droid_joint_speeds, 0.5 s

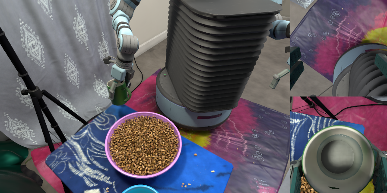R joints -14 43 100 26 -90 -48, 232 -473 407, -8 -30 -95, -83 55 -10, 77. L joints 11 0 101 0 -112 0, 356 212 441, 0 0 -100, 0 -100 0, 120. Torso joints 17. Camera 816 -412 880, -74 8 -66, 13 99 -3

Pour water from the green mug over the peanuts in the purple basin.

[0.57, -0.32, -0.19, -0.13, -0.05, -0.03, 0.44, 0.00, 0.00, 0.00, 0.00, 0.00, 0.00, 0.00, 0.000]
